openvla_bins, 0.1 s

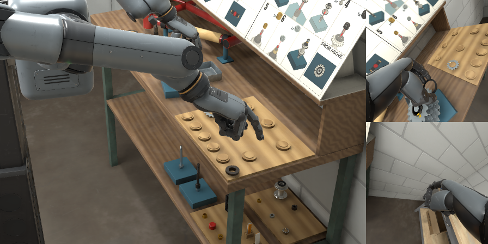R 96 36 1260, 9 83 55, 99 -1 -15, 0, tips 35 77 95, 30 110 121, 6 40 65, -13 38 60. L 6 -215 1993, -3 84 55, -100 -4 1, 37, tips 17 -14 123, 25 -69 125, 6 -67 125, -13 -42 58. Base. Camera 1094, 0 -83 -56

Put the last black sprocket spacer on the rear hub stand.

128 128 128 128 128 128 0 128 128 128 128 128 128 128 128 128 128 128 128 126 124 133 128 128 128 59 128 128 128 128 128 128 128 128 128 128 128 128 128 128 128
